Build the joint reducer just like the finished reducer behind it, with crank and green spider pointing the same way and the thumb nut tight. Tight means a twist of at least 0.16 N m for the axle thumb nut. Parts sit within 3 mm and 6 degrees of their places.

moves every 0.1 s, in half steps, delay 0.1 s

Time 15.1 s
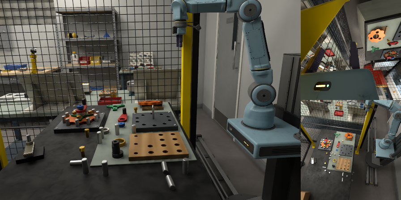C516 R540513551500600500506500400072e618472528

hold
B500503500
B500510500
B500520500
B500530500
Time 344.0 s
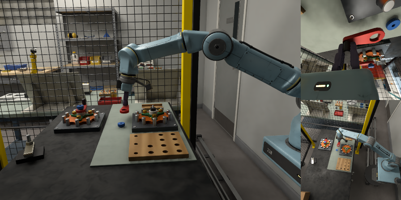C516 R472567469482598500499500400014e560505447

R512488496500498500500
R510490497
R507494498498498499500
hold
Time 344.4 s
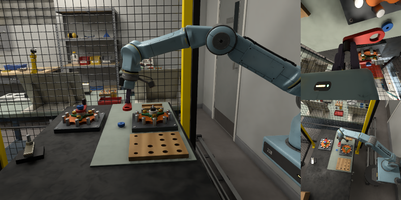C516 R475565468482598500500500400014e561502446

hold
hold
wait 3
R503498499
R504496499
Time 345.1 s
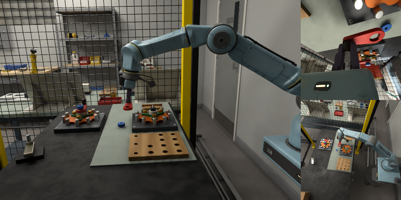C516 R475564468483598499501500400014e562502446

R508492496500498500500
R510490495
R513486494500496500500
R516484495500496500500
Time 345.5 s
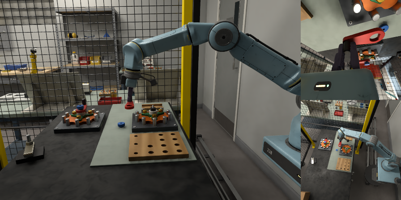C516 R477562467483598499503500400014e564499446

R523486495500496500500
R525488494500496500500e520470486
R528486493500496500500e522470486
R530488493
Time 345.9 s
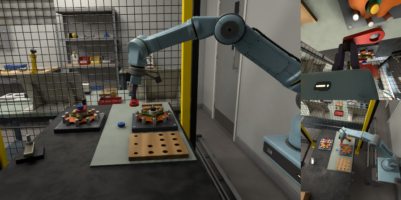C516 R482559466482598499506500400014e568493444

R532490494501496498500
R530490493
R530492493500496500500
R531492496
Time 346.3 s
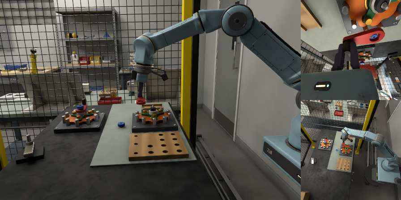C516 R489558465483598499508500400014e573487443

R528492497500498500500
R527496496500498500500
R530496493500496500500
R530498493
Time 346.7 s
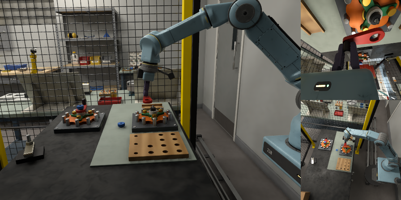C516 R495556464482598498510500401014e579481442

R521506495
R511516498
R506518500
R504514501
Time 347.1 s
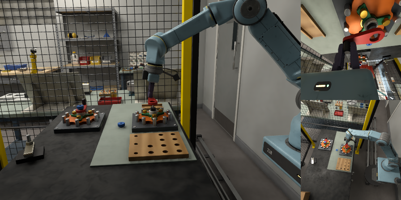C516 R499559463482598498511500401014e580480441

R502510501
R500506500
hold
hold
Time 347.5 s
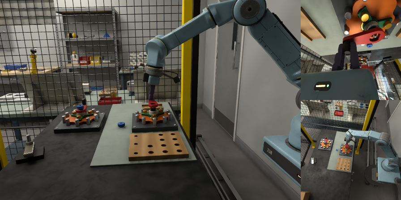C516 R499561463482598498511500401014e580480442

R500500500
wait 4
R501500498
hold
R499502497
R498502499500498500500
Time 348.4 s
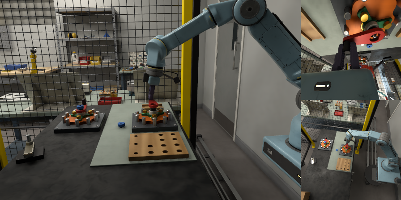C516 R499561463482598498511500401014e580480441

R499502497
R501502498
hold
hold
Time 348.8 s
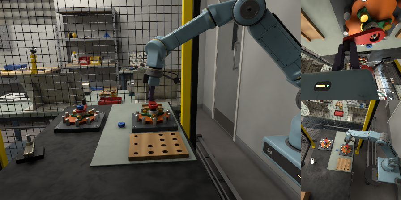C516 R499561462482598498511500401014e580480441

R498500499
hold
R500500500
hold
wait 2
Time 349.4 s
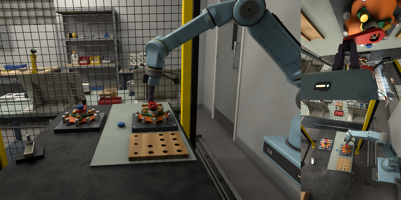C516 R498561462482598498511500401014e580480441

hold
R500500500
hold
R499502502
R499502502
R500504500
R500504500
R500504500
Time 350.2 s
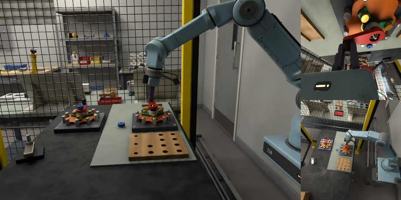C516 R498562463483598498511500401014e579481442

hold
R500502500
hold
hold
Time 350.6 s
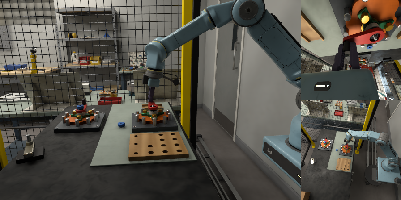C516 R498563463482598498511500401014e579481442

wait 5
R501500498
hold
R500502500
hold
R500504500
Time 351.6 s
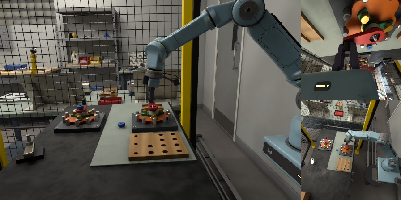C516 R498563463482598498511500401014e579481442

R500504500
R500504500
R500504500
R502502501500504500500
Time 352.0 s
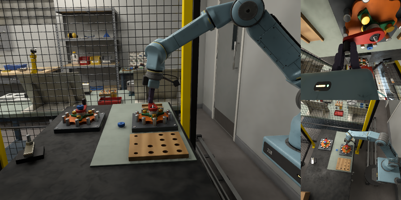C516 R498564463482598498511500401014e579481442

R503502499500506500500
R503500499500506500500
R502502501
R502500501500504500500
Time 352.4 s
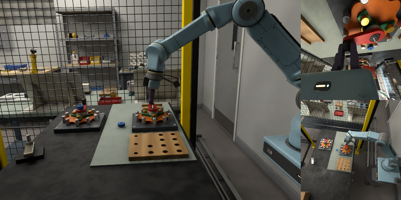C516 R499564463482598499508500400014e579481441

hold
hold
hold
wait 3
R500500500500500500514
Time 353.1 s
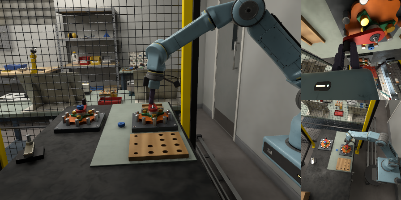C516 R499564463482598499506500400014e579481441

R500500500500500500511
hold
hold
hold
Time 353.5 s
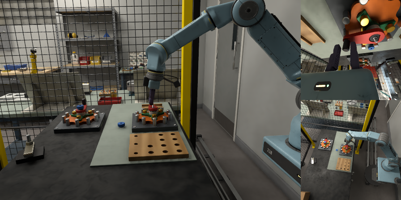C516 R499564463482598499506500400026e579481441

hold
R501500498
R501500496
R501496496
R501490498
R500482500
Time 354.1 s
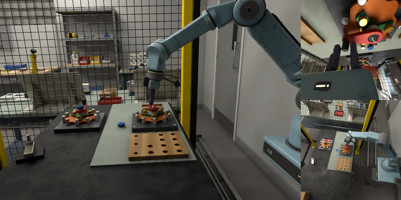C516 R499563462482598499506500400026e580480441

R500476500
R498468499500496500500
R494462498501492498505
R487474494501482498500
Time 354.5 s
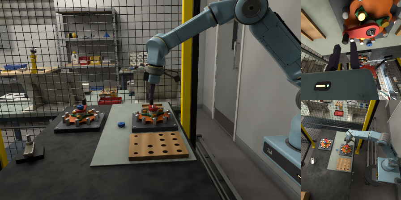C516 R499557462483599499509500400026e581479440

R479494488503470497500
R474504489503464497500
R473504486503462497500
R477504488503464497500
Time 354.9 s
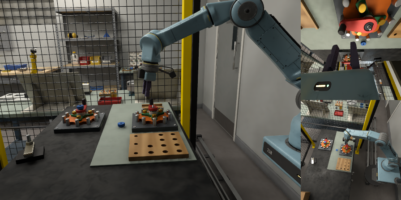C516 R494556459486599497534502406031e577483442

R475506487503464497500
R475508487503464497504
R475506487503464497503
R475506485503464499500
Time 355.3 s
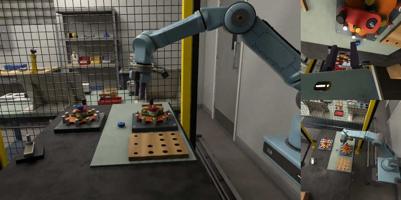C516 R488557456489599496558503419034e572488444

R474504485503464499500
R476506483503464497500
R478508484503464497500
R478512484503464497500
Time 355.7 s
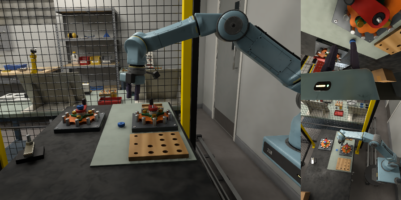C516 R483559453492600496578503438034e567494444

R478514484503464497505
R479516482503464497500
R481518483503464497500
R482522483503464497497
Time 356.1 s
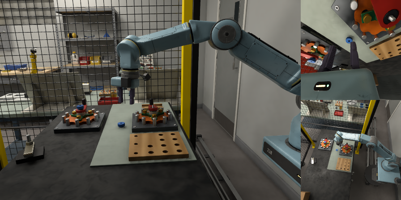C516 R479562449496600497592503461039e561502443

R484524480503464499500
R486524478503464499500
R486526480503464497500
R487530483503468497500
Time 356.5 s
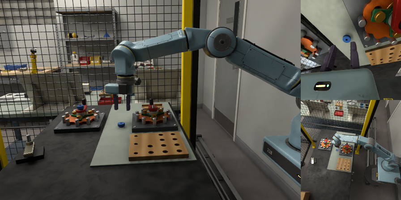C516 R475567445498600498599501488036e557508442

R490532486503472497500
R494530492503480499500
R497526497502486501500
R499520497500492500500
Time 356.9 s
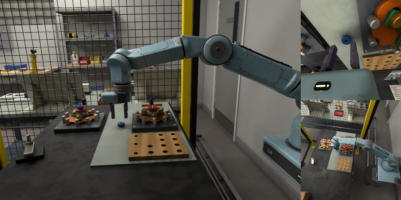C516 R474574443500600500600500504036e555513440

R501512498500496500500
hold
hold
hold
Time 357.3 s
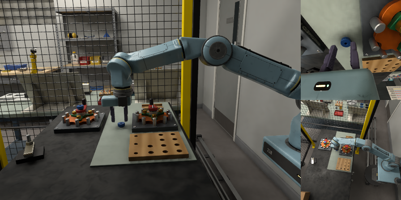C516 R474575443500600500600500506036e555513441

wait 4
R500502500
hold
R502506501
R504508501
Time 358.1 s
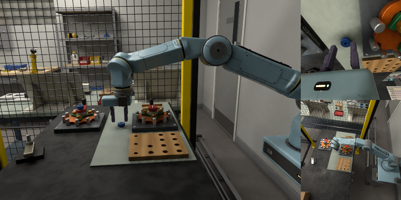C516 R474576443500600500600500506036e555513441

R502512501
R502514501
R500516500
R499512502
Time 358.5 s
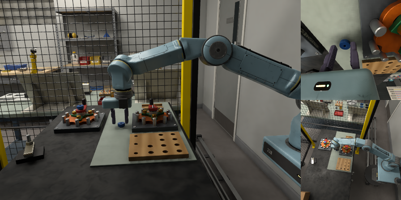C516 R474578443500600500600500506036e555513441

R500508500
R500504500
hold
R500500500500500500464
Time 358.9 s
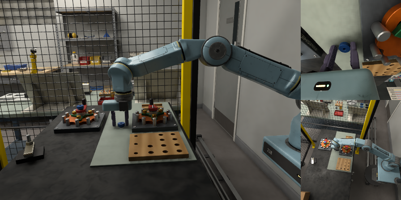C516 R474580443500600500600500506036e554514441

hold
hold
hold
hold
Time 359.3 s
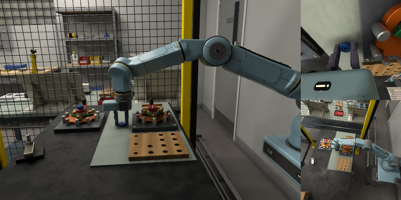C516 R474580443500600500600500506025e554513441

hold
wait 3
R500496500
R500492500
R500486500
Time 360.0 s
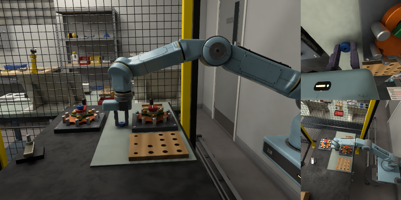C516 R474579443500600500600500506025e555513441

R501482498
R501480498
R502476501500498500500
R504474501500496500500
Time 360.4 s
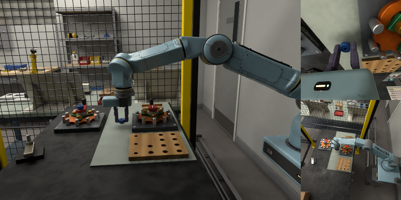C516 R474575443500600500600500506025e555512441

R508474503500494500500
R512476502501490498500
R516478503500488500500
R520480505500486500500
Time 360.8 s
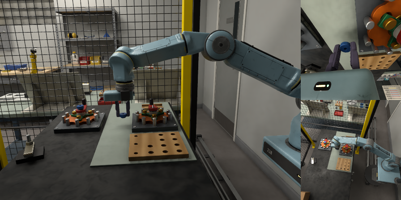C516 R477570443500600500599500513025e558507441

R521480505500484500500
R521482505500482500500
R522484503500482500500
R523482506500482500500
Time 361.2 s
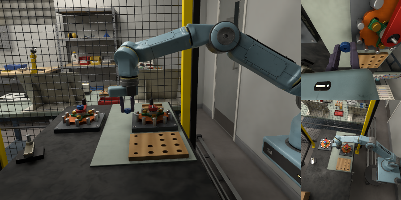C516 R482566444500600500597500526025e562501443

R523484506500484500500
R521484505498484499500
R523486506499484497500
R525486508500486500500
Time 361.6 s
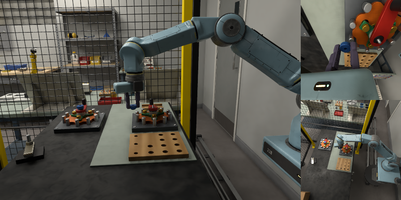C516 R486562446500600500593500538025e566495445

R526488509500486500500
R527488507500486500500
R525492508500488500500
R525494508500490500500
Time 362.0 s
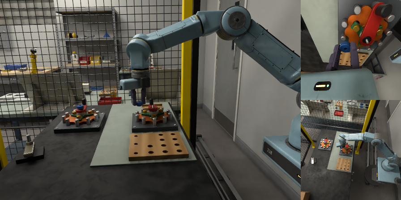C516 R492560448500600500588500547025e571489447

R526494509500490500500
R526496509500490500500
R526496509500490500500
R526496509500490500500
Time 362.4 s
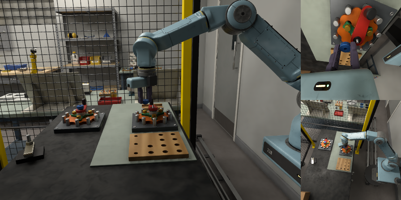C516 R498559449500600500584500553025e576485448

R525496508501492498500
R522498510500492500500
R513506505
R509508503
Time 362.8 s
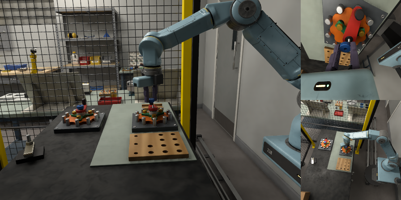C516 R502559451500600500581500558025e580482450

R504510501
hold
R500502500
hold
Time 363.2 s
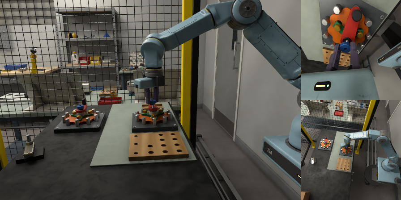C516 R503560451500600500581500558025e580482450

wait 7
R500502500
hold
R502502501
R502502501
hold
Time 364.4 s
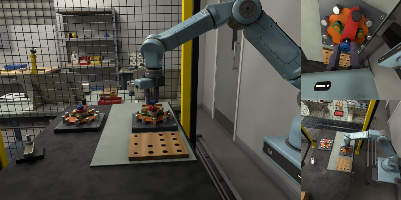C516 R503561451500600500582500558025e580482450

hold
R501500498
hold
hold
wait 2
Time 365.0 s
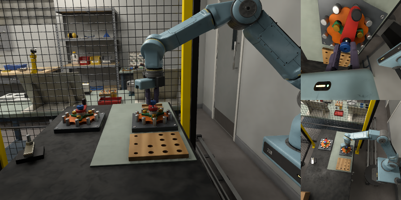C516 R503561451500600500581500558025e580482450

hold
R502500501
R502502501
R502502501
hold
R500502500
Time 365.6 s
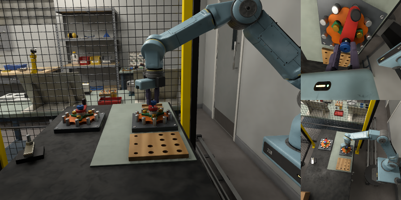C516 R503561451500600500582500558025e580482450

R500504500
R500506500
hold
R500502500
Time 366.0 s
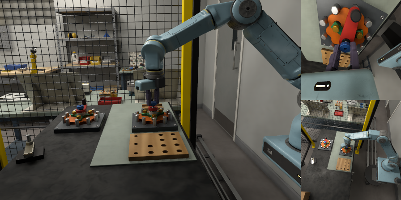C516 R503562451500600500582500558025e580482450

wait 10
R500502500
hold
R500504500
R500504500
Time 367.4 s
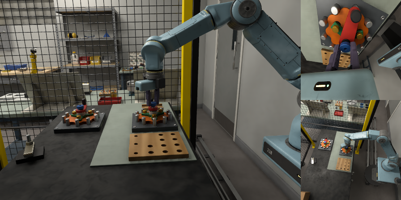C516 R503562451500600500582500558025e580482450

hold
R500502500
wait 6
R503502499500508500500
R503502499500516500500
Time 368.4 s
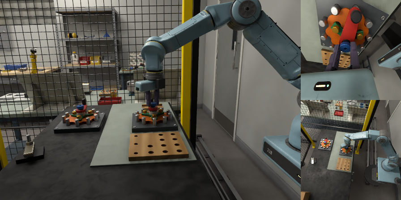C516 R503563451500600500582500557025e580482450

R503502497500526500500
R503502497500536500500
R503502497500540500500
R501502496500538500500
